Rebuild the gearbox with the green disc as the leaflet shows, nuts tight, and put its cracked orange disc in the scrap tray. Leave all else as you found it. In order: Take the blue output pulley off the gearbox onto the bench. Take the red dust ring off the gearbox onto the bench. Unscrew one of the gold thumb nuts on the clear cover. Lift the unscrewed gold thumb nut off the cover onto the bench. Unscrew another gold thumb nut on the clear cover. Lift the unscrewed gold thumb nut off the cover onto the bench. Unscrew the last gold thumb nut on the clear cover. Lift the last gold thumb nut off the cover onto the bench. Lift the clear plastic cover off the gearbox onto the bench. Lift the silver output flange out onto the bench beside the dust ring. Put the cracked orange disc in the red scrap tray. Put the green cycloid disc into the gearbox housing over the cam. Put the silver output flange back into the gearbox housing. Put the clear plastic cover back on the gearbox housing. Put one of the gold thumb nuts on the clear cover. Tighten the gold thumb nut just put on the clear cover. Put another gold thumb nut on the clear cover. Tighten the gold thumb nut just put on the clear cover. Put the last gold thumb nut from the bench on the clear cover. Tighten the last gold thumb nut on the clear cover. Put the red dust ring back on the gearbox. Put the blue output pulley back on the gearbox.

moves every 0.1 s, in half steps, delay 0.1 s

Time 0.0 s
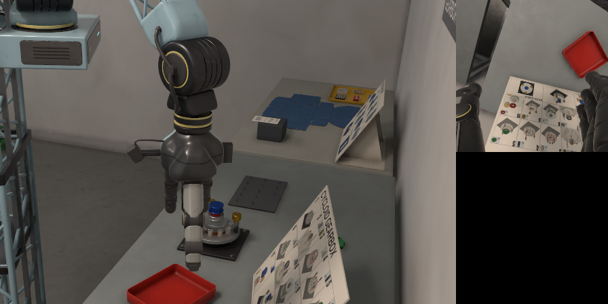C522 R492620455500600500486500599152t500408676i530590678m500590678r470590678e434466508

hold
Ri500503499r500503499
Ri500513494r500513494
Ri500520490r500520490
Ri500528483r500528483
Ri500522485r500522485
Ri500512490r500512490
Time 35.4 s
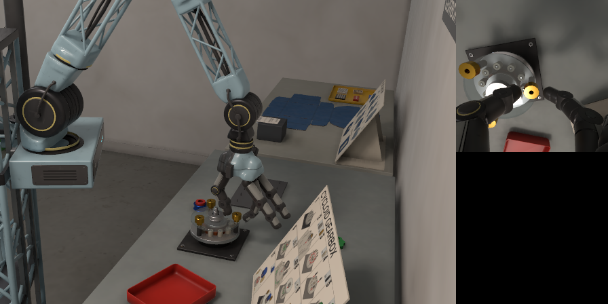C522 R516674573500600500578500438033t500471676i530625657m500528678r470625657e452510592

R499500502498606501500
R501500502500606500500
R500502500500606500500
R500500500500606500500
R501500502500606500500
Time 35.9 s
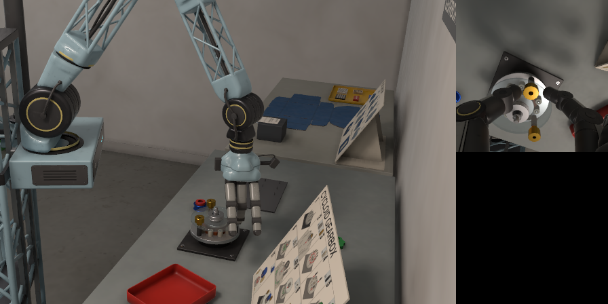C522 R516675574500600500496500400033t500471676i530625657m500528678r470625657e455511603

R500500500500606500500e509508539
R500500500500606500500
R500500500500606500500
R501500502501606502500
R500500500499606502500
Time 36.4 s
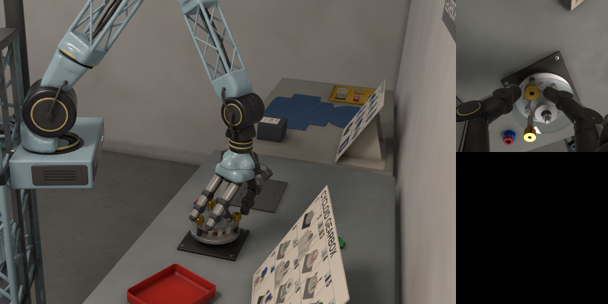C522 R516674574500600501417501445033t500471676i530625657m500528678r470625657e457514614

R501502498498606501500
R500502500500606500500
R500502500500606500500
R500502500500606500500
R500504500498598501500
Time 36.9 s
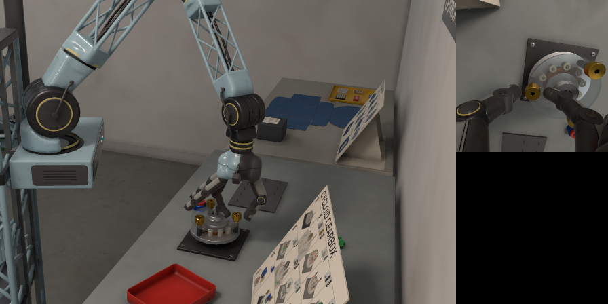C522 R516675574500600500406500535033t500471676i530625657m500528678r470625657e461519628

R500502500500564500500
R501502498500526500500
R499500498
hold
hold
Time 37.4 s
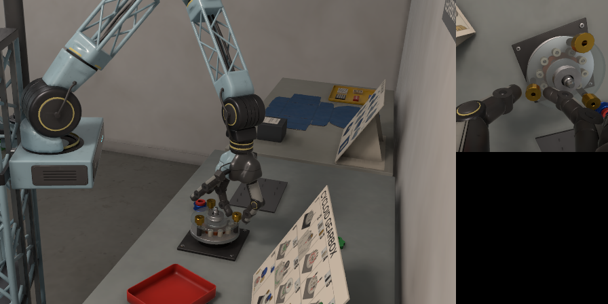C522 R516675573500600500420500560033t500471676i530625657m500528678r470625657e462521632

Rt500508500i500501499m500494501r500501499
hold
Rm500494500
Ri500501499m500492499
Rm500492498
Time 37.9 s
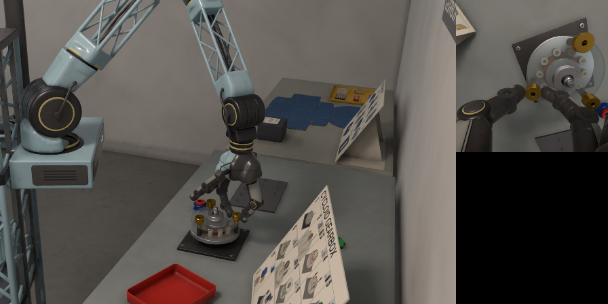C522 R516675574500600500420500560020t500478676i530626655m500522679r470626656e462521632

Rt500503500
Rt500504500
Rt500505500m500493499
Rt500506500
R500500500t500506499
Rt500506498
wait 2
R498500501500458500500
R499500502500416500500
R498500501500394500500
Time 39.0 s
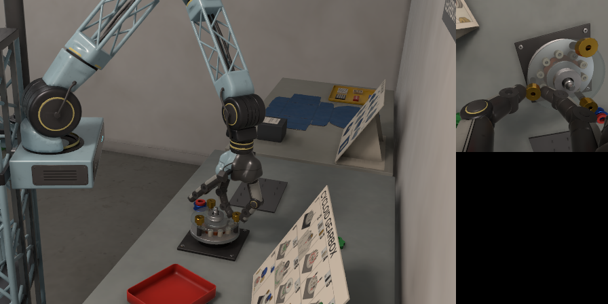C522 R516675574500600500407500536019t500479677i530626655m500522680r470626656e461519628

R498500501500392500500t500500498
R499500502500392500500
R498500501500392500500t500501497
R500500500500392500500t500503496
R501500502500392500500t500506497
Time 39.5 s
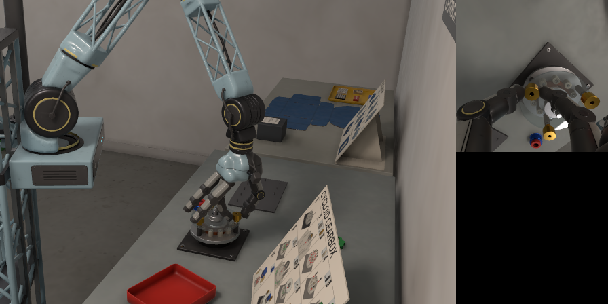C522 R516675574500600500416500445020t500477675i530626655m500520680r470626656e458514615

R501498502500394500500t500508498
R501498502502394499500
R500498500502394499500
R499500498502394499500e487488444
R500500500500394500500t500501502
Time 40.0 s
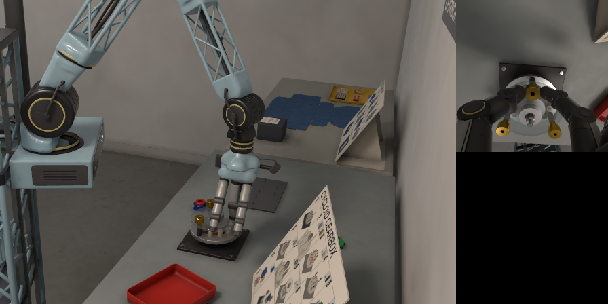C522 R516675574500600500495500400020t500479675i530626655m500521680r470626656e455512603

R499500498500394500500t500502502
R500500500502394499500t500503502
R500500500502394499500t500505501
R500500500502394499500t500506499
R500500500500394500500t500508497
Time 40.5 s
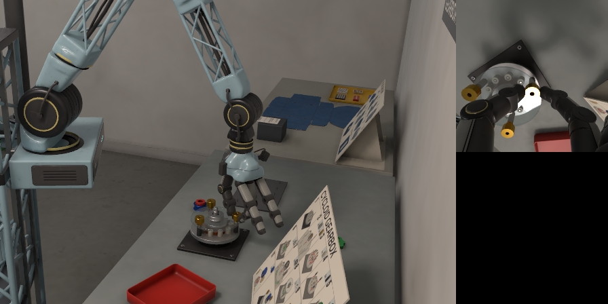C522 R516675574500600500578500437020t500478678i530626655m500521680r470626656e452510592

R500502500500394500500
R502502499500394500500
R502500499502394499500
R502500499502394499500t500501497
R502500499500394500500t500501496
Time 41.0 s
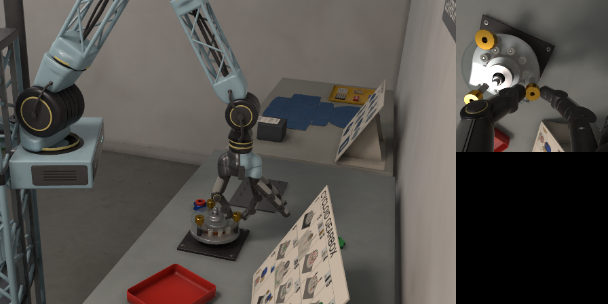C522 R516675574500600500594500535020t500478677i530626655m500521680r470626656e450510581

R502500499500394500500t500500496
R500500500500394500500t500503496
R499500498500394500500t500507497
R499500498500394500500t500510499
R499500498500394500500
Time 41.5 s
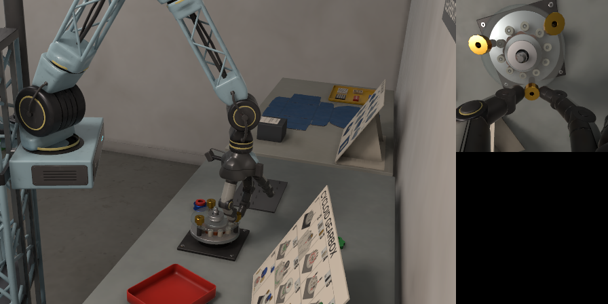C522 R516675574500600500536500593020t500477674i530626655m500520680r470626656e448511571

R500500500500392500500t500503502
R500500500501392502500t500503502
R501500502501394502500t500503502e493514444
R500502500500394500500t500505501
R500502500500394500500t500506499
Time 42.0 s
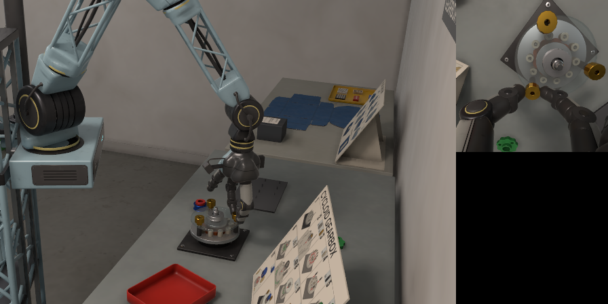C522 R516675574500600500438500578020t500478678i530626655m500521680r470626656e446514558

R500502500500394500500t500507497
R498502501500394500500
R498502501500394500500
R498500501500394500500
R500500500500402500500
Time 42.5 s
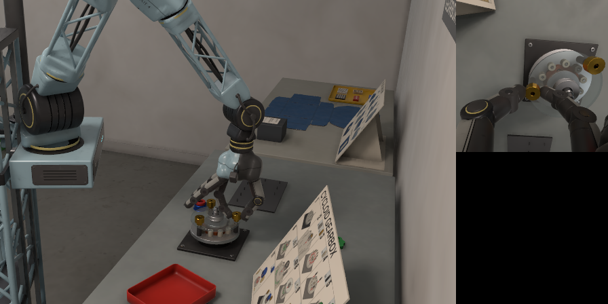C522 R516675574500600499400500505020t500479677i530626655m500522680r470626656e444520545

R499500498500436500500
R499500498500474500500
hold
hold
Rt500500499m500495499
R498498499500508500500m500498500
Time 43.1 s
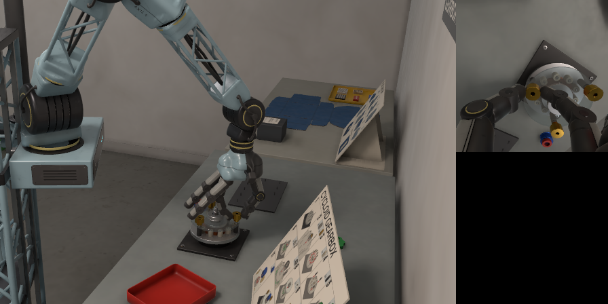C522 R516675574500600500403500476020t500478677i530626655m500522680r470626656e444522540

R499498498500544500500t500501500m500501500
R500498500500582500500t500501500
R501498502500604500500t500501500m500502500
R500496500500608500500t500499500
R499496498500608500500t500497500m500503500
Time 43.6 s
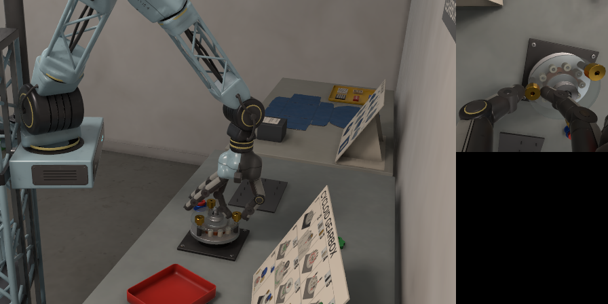C522 R516675574500600500409500541023t500477677i530626655m500523681r470626656e445517550

R500498500500606500500t500494499m500504499
R498500501500606500500t500493499i500499501m500505498r500499501
R500500500500606500500t500495499m500503498
R500500500500606500500t500498499
R500500500500606500500i500499501m500500499
